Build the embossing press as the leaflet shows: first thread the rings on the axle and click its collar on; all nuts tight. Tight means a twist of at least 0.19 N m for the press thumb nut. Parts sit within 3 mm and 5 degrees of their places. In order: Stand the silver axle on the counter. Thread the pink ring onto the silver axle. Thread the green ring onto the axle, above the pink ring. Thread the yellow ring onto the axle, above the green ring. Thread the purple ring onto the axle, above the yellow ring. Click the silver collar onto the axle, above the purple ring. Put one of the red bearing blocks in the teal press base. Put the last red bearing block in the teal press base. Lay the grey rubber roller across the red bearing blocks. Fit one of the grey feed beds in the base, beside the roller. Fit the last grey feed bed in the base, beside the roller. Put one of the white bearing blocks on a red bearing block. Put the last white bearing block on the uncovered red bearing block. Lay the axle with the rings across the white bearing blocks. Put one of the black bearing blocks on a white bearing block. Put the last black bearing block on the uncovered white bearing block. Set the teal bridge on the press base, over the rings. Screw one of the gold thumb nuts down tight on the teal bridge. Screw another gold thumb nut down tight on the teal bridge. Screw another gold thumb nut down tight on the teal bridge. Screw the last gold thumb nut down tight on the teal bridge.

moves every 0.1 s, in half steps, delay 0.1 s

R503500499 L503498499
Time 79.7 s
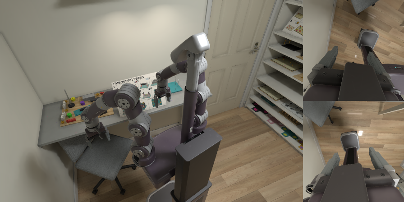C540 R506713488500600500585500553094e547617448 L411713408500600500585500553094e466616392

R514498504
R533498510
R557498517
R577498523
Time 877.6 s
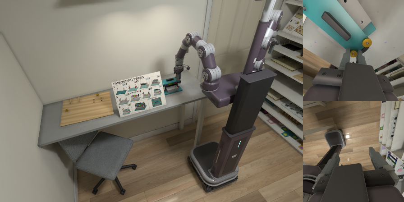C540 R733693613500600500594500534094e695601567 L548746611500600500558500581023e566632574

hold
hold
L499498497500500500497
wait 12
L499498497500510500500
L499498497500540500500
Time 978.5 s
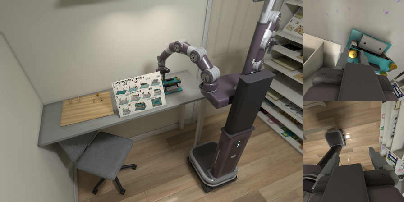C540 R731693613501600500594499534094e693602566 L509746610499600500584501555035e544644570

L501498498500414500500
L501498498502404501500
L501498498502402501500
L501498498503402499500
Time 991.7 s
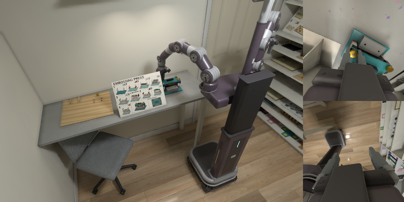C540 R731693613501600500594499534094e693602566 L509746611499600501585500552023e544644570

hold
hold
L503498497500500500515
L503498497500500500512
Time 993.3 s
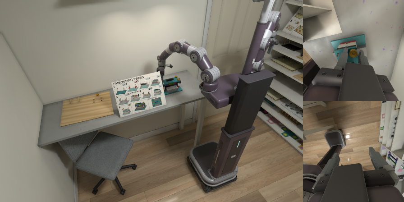C540 R731693613501600500594499534094e693602566 L509746611499600500487500599035e544644570

L501498498500400500500
L501498498500402500500
L501498498502402501500
L501498498502402501500
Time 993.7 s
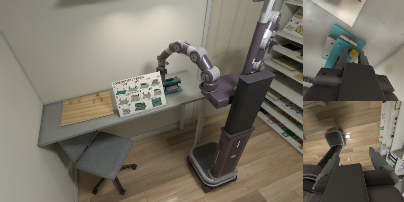C540 R731693613501600500594499534094e693602566 L509746611499600500422499563035e545644570

L501498498503402499500
L499498497503402499500
L499498497500408500500
L501498498500426500500
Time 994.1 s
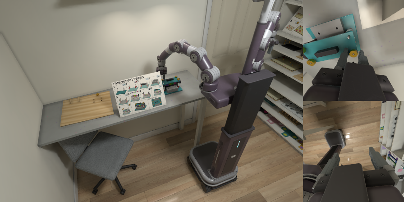C540 R731693613501600500594499534094e693602566 L509746611499600501400499493035e544644570

L503498499500450500500
L501498498500474500500
L501498498
hold
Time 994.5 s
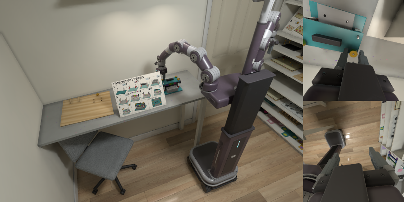C540 R731693613501600500594500534094e693602566 L509746611499600500408500461035e544644570

hold
L501498498500500500496
hold
L501498498500502500496
hold
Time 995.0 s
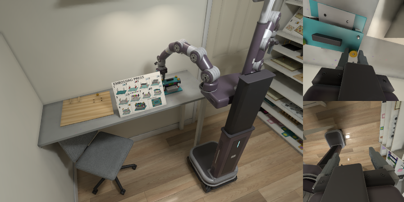C540 R731693613501600500594499534094e693602566 L509746611499600500408499461027e544644570

L501498498502500501496
hold
L501498498500500500496
hold
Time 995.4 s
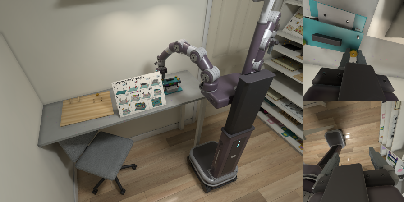C540 R731693613501600500594499534094e693602566 L509746611499600501408500462024e544644570

L501498498500502500496
L501500498500512500500
L501500498500518500500
L501498498500518500500
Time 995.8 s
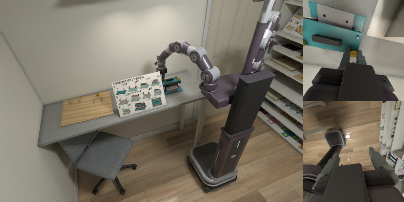C540 R731693613501600500594500534094e693602566 L509746611499600500406500467023e544644570

L501498496500516500500
L501498496500516500500
L501498496500516500500
L501498496500514500500
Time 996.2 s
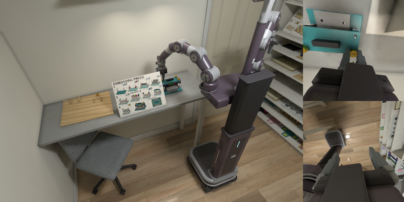C540 R731693613501600500594499534094e693602566 L509746611499600501402500479023e544644570

L501498496500514500500
L501498498500516500500
L501498498499516502500
L501498498499514502500
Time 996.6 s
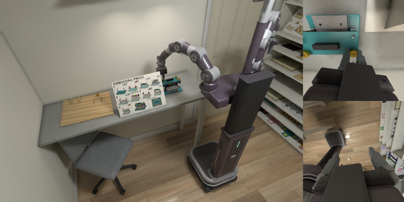C540 R731693613501600500594499534094e693602566 L509746611499600501401499490023e544644570

L501498498500494500500
hold
hold
L501498498500500500506
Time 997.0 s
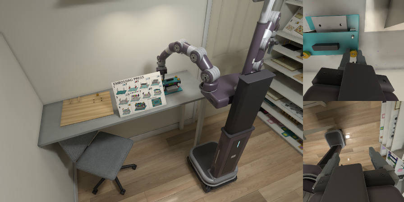C540 R731693613501600500594499534094e693602566 L509746611499600500401499489023e544644570

hold
L501498498500500500490
hold
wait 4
L501498498502504501500
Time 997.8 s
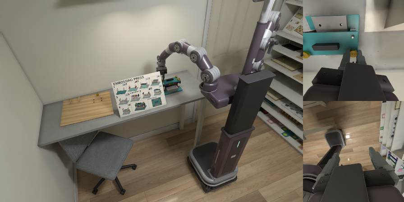C540 R731693613501600500594499534094e693602566 L509746611499600500401499489022e544644570

L501498498502508501500
L501498498500510500500
L501498498500510500500
L501498498500510500500
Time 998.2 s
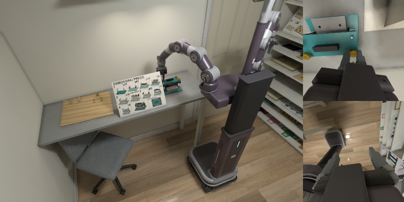C540 R731693613501600500594499534094e693602566 L509746611499600501400499495022e544644570

L501498498500510500500
L501498498500510500500
L501498498500510500500
L501498498500510500500
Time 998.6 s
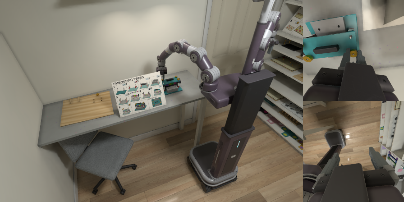C540 R731693613501600500594499534094e693602566 L509746611499600501400499501022e544644570

L501498498500510500500
L501498498500510500500
L501498498500510500500
L501498498500508500500
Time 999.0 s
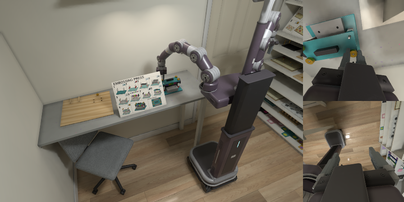C540 R731693613501600500594499534094e693602566 L509746611500600501400499508022e544644570

L501498498500506500500
hold
L501498498500504500500
L501498498500506500500
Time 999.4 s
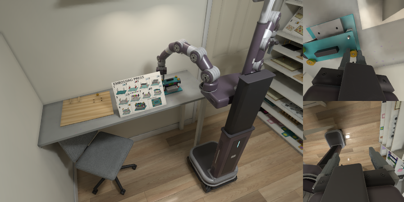C540 R731693613501600500594499534094e693602566 L509746611500600501401499511022e544644570

hold
L501498498500504500500
L501498498500504500500
L501498498500504500500
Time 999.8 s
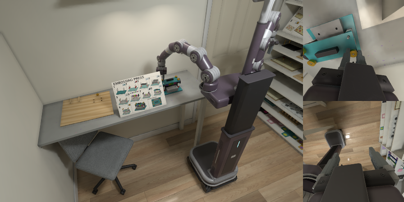C540 R731693613501600500594499534094e693602566 L509746611500600500401500513022e544644570

L501498498500506500500
hold
L501498498500504500500
L501498498500504500500
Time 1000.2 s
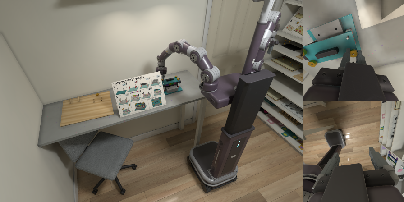C540 R731693613501600500594499534094e693602566 L509746611500600500401500516022e544644570

L501498498500506500500
hold
L501498498500504500500
L501498498500504500500
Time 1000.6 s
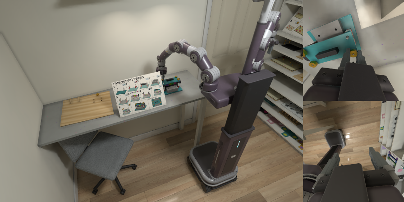C540 R731693613501600500594499534094e693602566 L509746611500600500402500518022e544644570

L501498498500506500500
hold
L501498498500504500500
L501498498502506501500
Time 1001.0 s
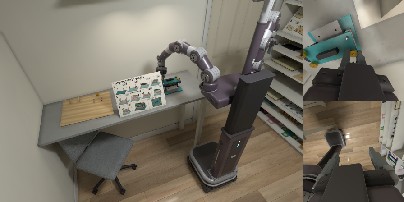C540 R731693613501600500594499534094e693602566 L509746611500600500402500520022e544644570

hold
L501498498500504500500
L501498498500504500500
L501498498500506500500
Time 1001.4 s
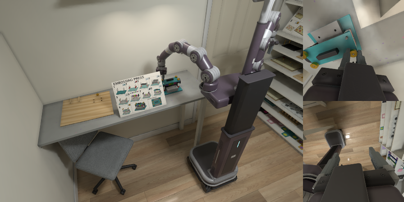C540 R731693613501600500594499534094e693602566 L509746611500600501402500522022e544644570

hold
L501498498500504500500
L501498498500506500500
hold
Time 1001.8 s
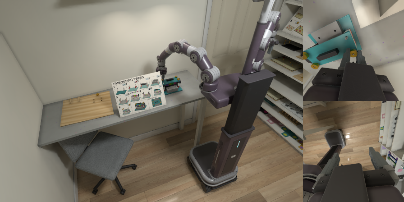C540 R731693613501600500594499534094e693602566 L509746611500600500403500525022e544644570

L501498498500504500500
L501498498500506500500
hold
L501498498500506500500
